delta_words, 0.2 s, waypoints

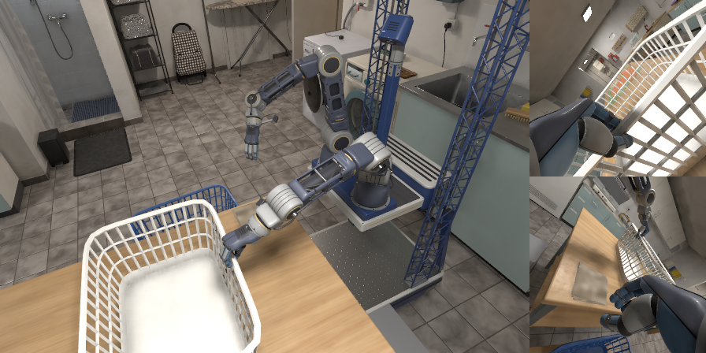R -88 772 1100, -3 99 -14, -19 -14 -97, 21, tips 13 23 105, 18 56 105, 3 56 105, -11 57 103. L -140 719 554, -30 95 -13, 87 33 38, 4, tips 12 -27 104, 17 -45 106, 4 -43 104, -11 -47 101. Camera 1825, -4 63 78, 100 6 0

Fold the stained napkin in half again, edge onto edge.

R right 0 open 1t500500500i500500500m500501500 L right 31 away 6 tipaway 0 close 4t503483494i500513496m500501499r500501500
